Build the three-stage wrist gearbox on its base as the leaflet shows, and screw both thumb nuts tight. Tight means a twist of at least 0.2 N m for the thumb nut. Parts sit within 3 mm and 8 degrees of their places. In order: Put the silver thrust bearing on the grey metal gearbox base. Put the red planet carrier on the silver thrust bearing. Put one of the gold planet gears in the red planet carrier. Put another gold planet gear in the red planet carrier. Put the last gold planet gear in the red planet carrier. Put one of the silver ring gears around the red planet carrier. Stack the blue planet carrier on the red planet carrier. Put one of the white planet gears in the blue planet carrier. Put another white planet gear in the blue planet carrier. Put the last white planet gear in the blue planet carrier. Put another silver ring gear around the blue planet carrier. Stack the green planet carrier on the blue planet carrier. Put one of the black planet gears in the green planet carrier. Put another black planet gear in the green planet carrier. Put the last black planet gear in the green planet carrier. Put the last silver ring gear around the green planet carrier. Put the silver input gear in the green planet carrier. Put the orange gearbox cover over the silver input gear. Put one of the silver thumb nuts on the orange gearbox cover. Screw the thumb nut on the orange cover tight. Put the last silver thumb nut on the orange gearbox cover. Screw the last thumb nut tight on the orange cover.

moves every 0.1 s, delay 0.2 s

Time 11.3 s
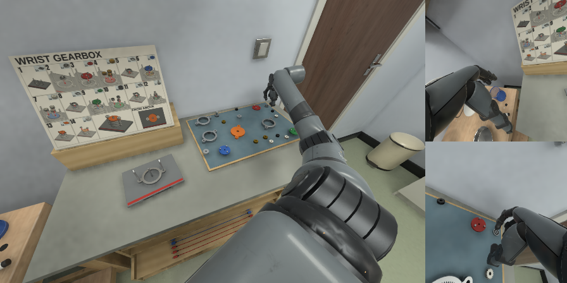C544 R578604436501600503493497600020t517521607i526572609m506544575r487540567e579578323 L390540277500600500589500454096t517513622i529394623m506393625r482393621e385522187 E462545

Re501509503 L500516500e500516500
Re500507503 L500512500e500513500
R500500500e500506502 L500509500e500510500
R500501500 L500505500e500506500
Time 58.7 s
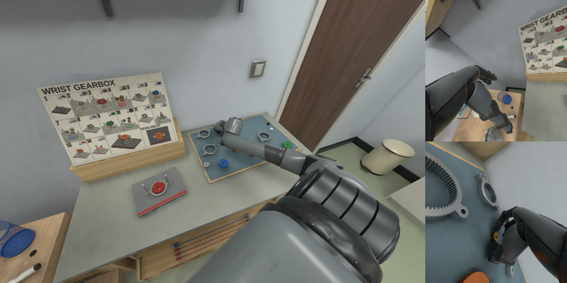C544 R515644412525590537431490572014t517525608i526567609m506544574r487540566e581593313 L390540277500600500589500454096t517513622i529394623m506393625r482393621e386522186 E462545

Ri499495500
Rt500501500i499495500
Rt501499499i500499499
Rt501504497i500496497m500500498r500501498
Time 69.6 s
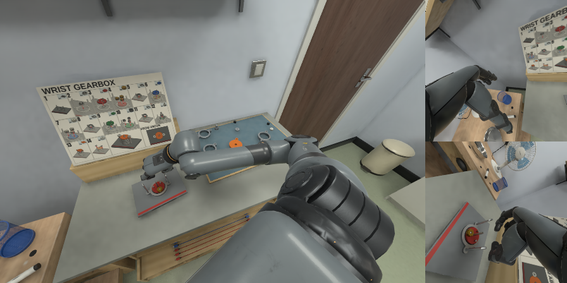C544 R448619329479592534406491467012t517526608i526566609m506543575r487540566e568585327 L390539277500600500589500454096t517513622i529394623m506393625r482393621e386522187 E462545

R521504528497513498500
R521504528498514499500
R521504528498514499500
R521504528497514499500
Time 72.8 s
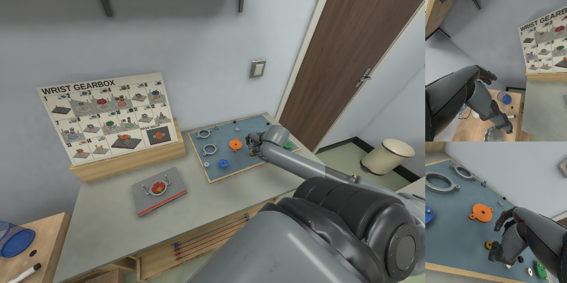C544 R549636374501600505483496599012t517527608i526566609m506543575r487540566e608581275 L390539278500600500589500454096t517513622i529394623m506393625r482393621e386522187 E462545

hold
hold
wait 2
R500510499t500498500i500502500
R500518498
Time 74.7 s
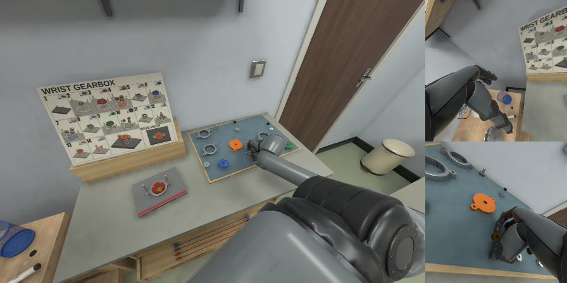C544 R550646373501600504490496599007t517530608i525562609m506543575r487540566e605588273 L390539277500600500589500454096t517513622i529394623m506393625r482393621e386522186 E462545

Rt501503498i500497498m500500498r500500498
Rt501507497i499494496m500500497r500500497
Rt501508497
Rt501509497i499492496m500500497r500500497
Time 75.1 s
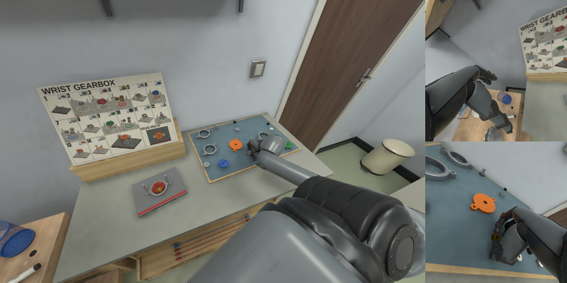C544 R550646373501600504490496599006t517529607i525560609m506543574r487540565e605588273 L390539277500600500589500454096t517513622i529394623m506393625r482393621e386522186 E462545

R500495500500499500500i499491496m500500497r500500497
R499488500500498501500t502509497m500500497
R491482500500497501500t502508497i499492496m500500497r500500497
R479479501500495500500t502504499i500495498m500500497
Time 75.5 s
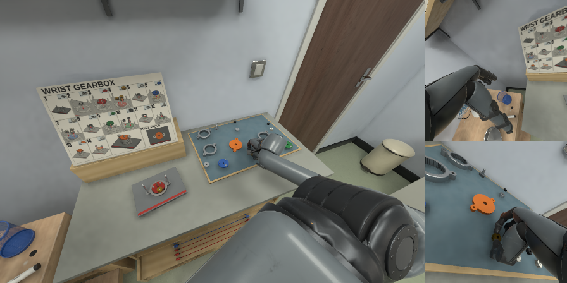C544 R550644373500600504489496599004t516530607i525559609m506544570r487540562e605587273 L390539277500600500589500454096t517513622i529394623m506393625r482393621e386522186 E462545

R466480503500492500500m500500497r500501497e500494523
R456484504500491500500m500500497e495498530
R451488505500492500500m500500497r500501498e490503534
R449491505500491500500t501505498m500501498r500501499
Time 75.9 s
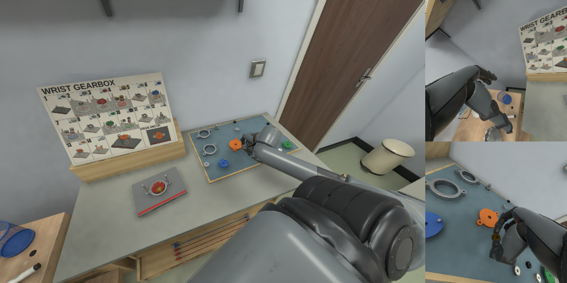C544 R539636374500600505480496598005t517530607i525559609m506544567r487541559e605584279 L390539277500600500589500454096t517513622i529394623m506393625r482393621e386522187 E462545

R448492504500490500500t501506498i500494497m500501498r500501499
R448492503500490500500t501507497i499493496r500501499
R449492501500491500500t501508497i499492495r500501499
R449492498500490501500t502509497i499491495
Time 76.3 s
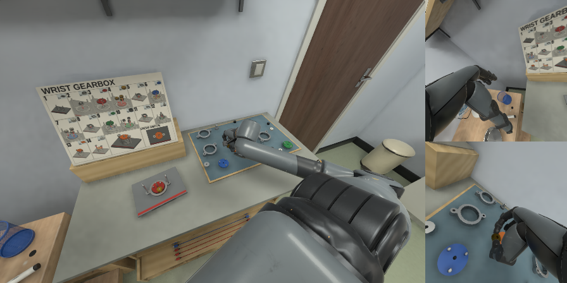C544 R516632376500600505466496594005t517530607i525559609m506544564r487542557e599586294 L390539277500600500589500454096t517513622i529394623m506393625r482393621e386522187 E462545

R449492493500490501500t502510496
R450492489500490501500
R451491485500490501500
R453491480500490500500i499490494
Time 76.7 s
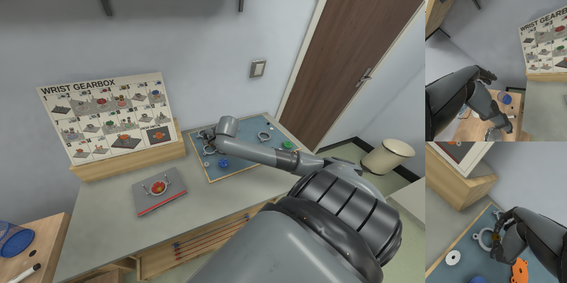C545 R497629374500600504455496589005t516531607i525559609m506545564r486543556e589589307 L390539277500600500589500454096t517513622i529394623m506393625r482393621e386522186 E462545

R456491475500489500500t502506498i499493496
R458491470500489501500t502507498i499492496
R461491467500490501500t502506498i499493496
R464491464500491501500t502505498i499494497
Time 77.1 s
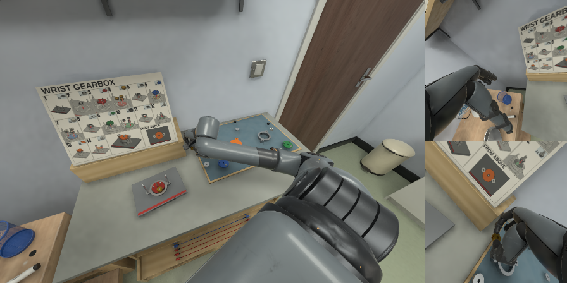C544 R474625364499600505440496580005t516531607i525559609m506545564r486543556e577593316 L390539277500600500589500454096t517513622i529394623m506393625r482393621e386522187 E462545

R465492462499491500500t502506498
R466492460499490500500t502507498i499492496
R467494461500490501500t502508497i499491495e474505506
R468497462500491501500t502509497
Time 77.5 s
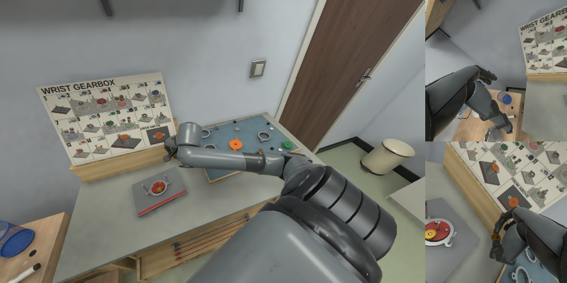C544 R458621348498600504429496570005t517530607i525559609m506545564r486543556e565597319 L390539277500600500589500454096t517513622i529394623m506393625r482393621e386522187 E462545

R473503467500492500500t502510496i499490494
R481510476499492500500
R489518486499494500500t502508497i499492495
R496527495500497501500t502505499i499494497
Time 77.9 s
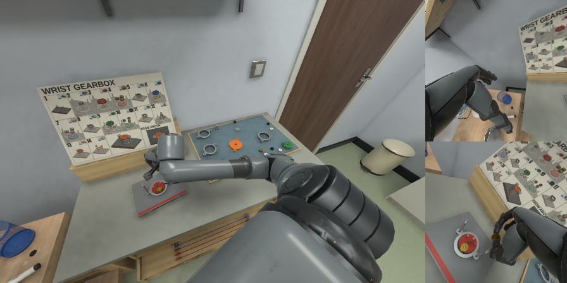C544 R445622332498600504420496560005t516530607i525559609m506545564r486543556e554600321 L390539277500600500589500454096t517513622i529394623m506393625r482393621e386522187 E462545

R500529499t502504499i500495497
R501526500
R500518499500499500500
hold
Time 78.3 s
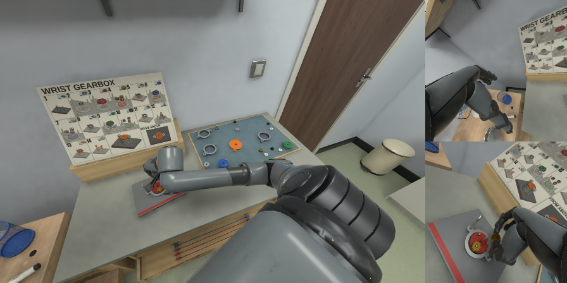C544 R443633330497600504418496557005t517530608i525559609m506545564r486543556e554603318 L390539277500600500589500454096t517513622i529394623m506393625r482393621e386522186 E462545

R500501500
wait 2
R500501500
R500503500
R500504500
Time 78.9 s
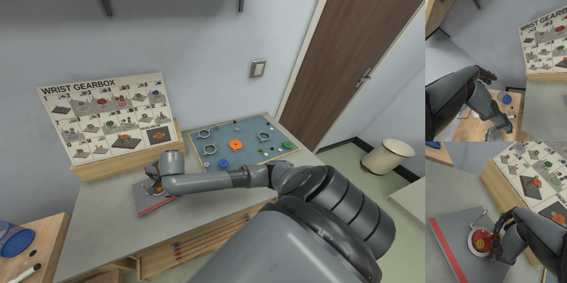C544 R444636330497600504417496556005t517530608i525559609m506545564r486543556e555604317 L390539277500600500589500454096t517513622i529394623m506393625r482393621e386522186 E462545

R500504500
R500504499
R500504499
R500503500
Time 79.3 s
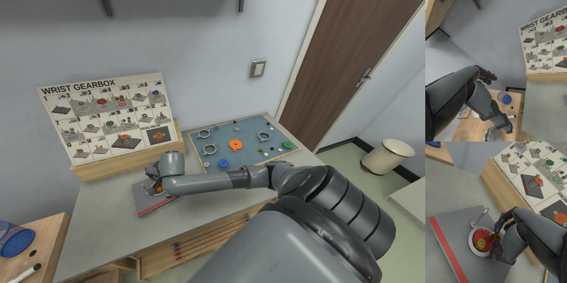C544 R444638330497600504417496556005t517530608i525559609m506545564r486543556e555604316 L390539277500600500589500454096t517513622i529394623m506393625r482393621e386522186 E462545

R500503500
R500503500
R501502500
R501502500
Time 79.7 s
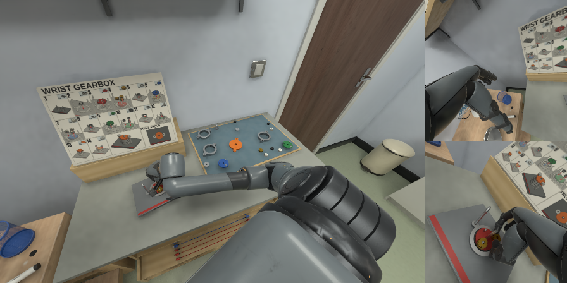C544 R443639330497600504417496556005t517530608i525559609m506545564r486543556e555605316 L390539277500600500589500454096t517513622i529394623m506393625r482393621e386522187 E462545

R500503500
R500503500
R500503500
hold
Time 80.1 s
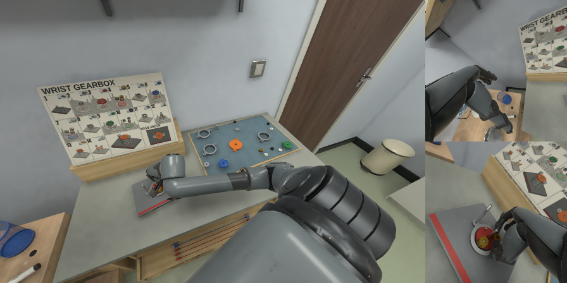C544 R444640330497600504417496556005t517530608i525559609m506545564r486543556e555605315 L390539277500600500589500454096t517513622i529394623m506393625r482393621e386522186 E462545

R500501500
hold
hold
hold
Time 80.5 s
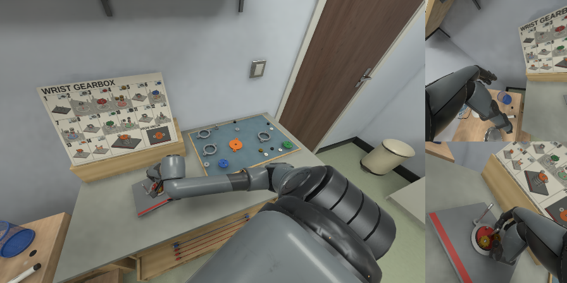C544 R443641330497600504417496556005t517530608i525559609m506545564r486543556e555605315 L390539277500600500589500454096t517513622i529394623m506393625r482393621e386522187 E462545

Rt501502499i500498499
Rt500501500i500499500
Rt500499500i500501500
Rt500498500i500502500
Rt500497500i500503500
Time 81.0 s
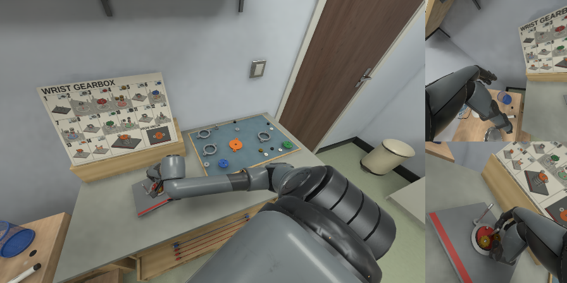C544 R443641330497600504417496556006t517529608i525560609m506545564r486543556e555605315 L390539277500600500589500454096t517513622i529394623m506393625r482393621e386522187 E462545

Rt500497500i500503499
Rt500496500i500505500m500499504r500499504
Rt500499500m500499507r500499505
Rm500499509r500499505
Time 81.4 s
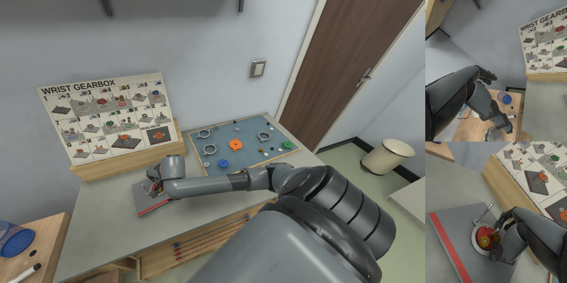C544 R443641330497600504417496556011t517526608i525563609m506545564r486543556e555605315 L390539277500600500589500454096t517513622i529394623m506393625r482393621e386522186 E462545

Ri500501500m500500506r500499506
R500493500m500500504r500499505
R500482500m500501503r500499504e498494507
R500471500e496492510
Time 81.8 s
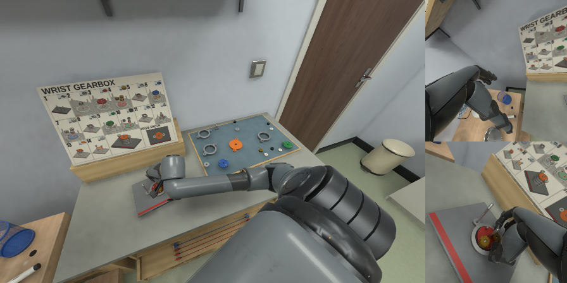C544 R444641330497600504417496556013t517526608i526566609m506543572r487541563e555605315 L390539277500600500589500454096t517513622i529394623m506393625r482393621e386522186 E462545

R500464500r500500501e494492511
R502465501500502499500r500500501e493493510
R505471505501506499500e494495507
R512481513502509499500e501495504
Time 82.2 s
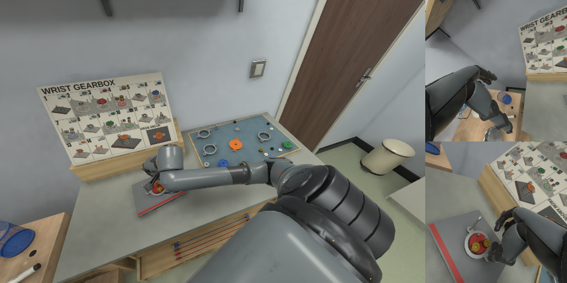C544 R443628330497600504418495556013t517526608i526566609m506544575r487540566e554603319 L390539277500600500589500454096t517513622i529394623m506393625r482393621e386522186 E462545

R522488523503511498500
R530495532503512497500
R534501536503512497500
R535504537503512497500
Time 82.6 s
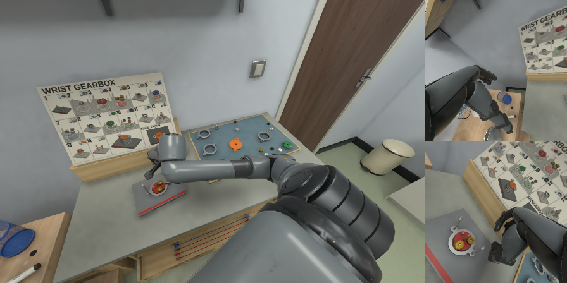C544 R451620338500600507426495567013t517526608i526566609m506544575r487540567e555600321 L390540278500600500589500454096t517513622i529394623m506393625r482393621e386522187 E462545

R535505537503513497500
R536505536504514497500e521491497
R536506536504514496500e520490498
R538506534503514496500e517491497
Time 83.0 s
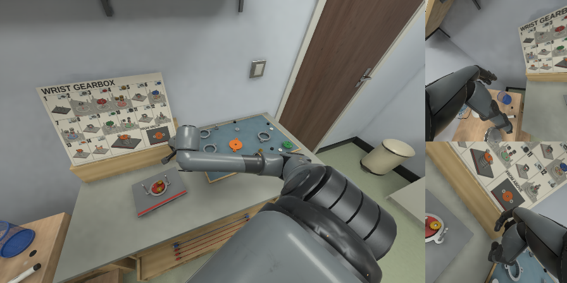C544 R466622354506599511440494580013t517526608i526566609m506544575r487540567e565597320 L390539277500600500589500454096t517513622i529394623m506393625r482393621e386522186 E462545

R540505531503514496500e517492496
R542506528503514496500
R544506526502514496500
R546506522502515495500
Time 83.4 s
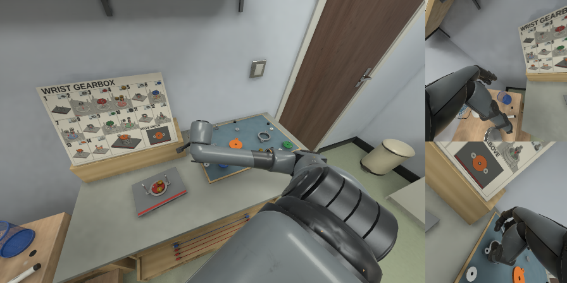C544 R483624369514598514458493591013t517526608i526566609m506544575r487540567e573593318 L390539277500600500589500454096t517513622i529394623m506393625r482393621e386522186 E462545

R547505518502515495500
R548505515502515495500e519490491
R549506511502514495500
R550506507501514495500
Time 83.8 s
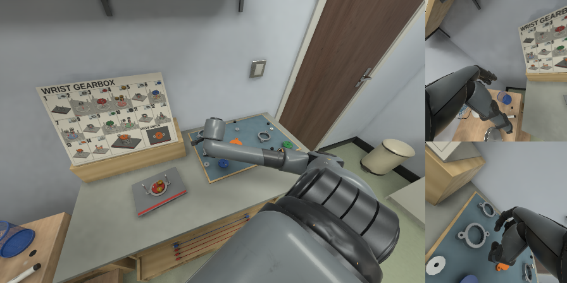C544 R501626378522597513477493597013t517526608i526566609m506544575r487540567e581590314 L390539277500600500589500454096t517513622i529394623m506393625r482393621e386522186 E462545

R551506503501514495500
R551505501501514495500
R550505499501514495500e517490485
R550505498500514495500
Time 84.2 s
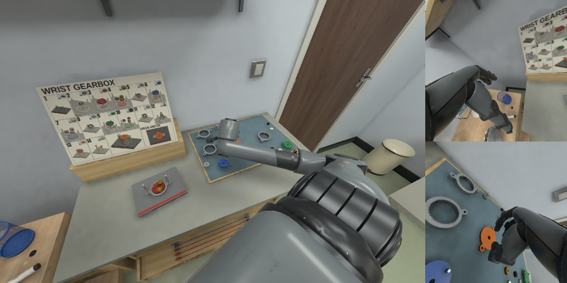C544 R527629381531595508500491600013t517526608i526566609m506544575r487540567e590586308 L390539277500600500589500454096t517513622i529394623m506393625r482393621e386522186 E462545

R551506498500513495500
R550507498500512495500
R546508499499512496500
R537509499499512496500e505498493
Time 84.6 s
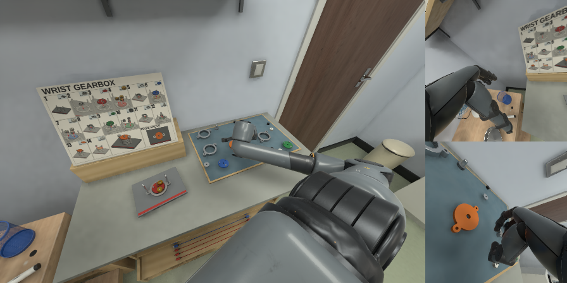C544 R549632381539592502519490598013t517526608i526566609m506544575r487540567e598583301 L390540277500600500589500454096t517513622i529394623m506393625r482393621e386522186 E462545

R526511500499511496500
R514509500500508497500
R505504500500504498500
hold
